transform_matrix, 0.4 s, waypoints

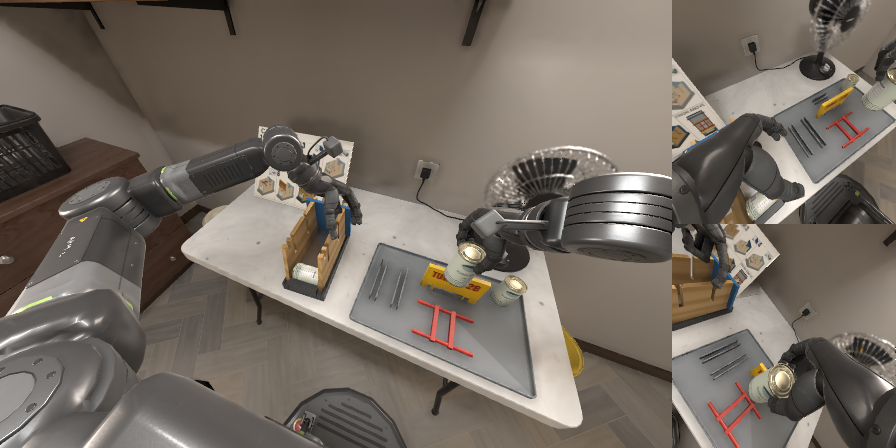R 420 -124 296, 0 -1 -100, 95 32 0, 45, tips 15 15 124, 24 76 125, 6 75 125, -10 43 56, -22 42 51. L 438 137 265, -39 -40 -83, -91 29 29, 78, tips 15 0 124, 24 -93 126, 7 -93 126, -10 -40 66, -21 -39 59. Base. Head 20 43. Camera 89 29 646, 65 25 -71, 34 -94 -1
right matrix: -0.325 0.946 0.002 0.420 0.946 0.325 -0.010 -0.124 -0.010 -0.002 -1.000 0.296; gripper: 0.045; thumb: 0.015 0.015 0.124; index: 0.024 0.076 0.125; middle: 0.006 0.075 0.125; ring: -0.010 0.043 0.056; little: -0.022 0.042 0.051
left matrix: -0.127 -0.912 -0.391 0.438 -0.870 0.291 -0.397 0.137 0.476 0.290 -0.830 0.265; gripper: 0.078; thumb: 0.015 0.000 0.124; index: 0.024 -0.093 0.126; middle: 0.007 -0.093 0.126; ring: -0.010 -0.040 0.066; little: -0.021 -0.039 0.059
base: 0.000 0.000 0.000
head: 0.349 0.758

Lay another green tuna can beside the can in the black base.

right matrix: -0.430 0.903 -0.005 0.412 0.903 0.430 0.002 -0.078 0.004 -0.004 -1.000 0.317; gripper: 0.030; thumb: 0.017 0.043 0.118; index: 0.022 0.060 0.122; middle: 0.006 0.062 0.121; ring: -0.011 0.042 0.056; little: -0.021 0.041 0.051
left matrix: -0.141 -0.834 -0.534 0.451 -0.571 0.509 -0.644 0.070 0.809 0.214 -0.548 0.278; middle: 0.007 -0.094 0.126
